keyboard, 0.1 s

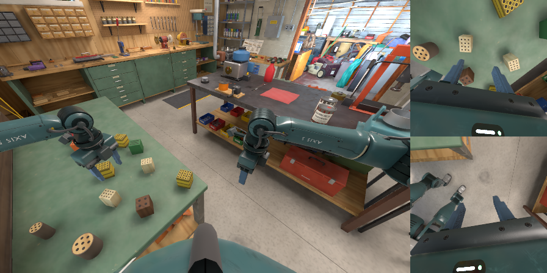R 143 415 300, 0 100 0, 56 0 83, 64. L -339 417 318, 0 100 0, 36 0 93, 64. Base. Head 0 40. Camera 586, 0 64 77, 100 0 0

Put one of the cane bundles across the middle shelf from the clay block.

R> a22 f4 w6 q2 L> a11 f3 w9 q4
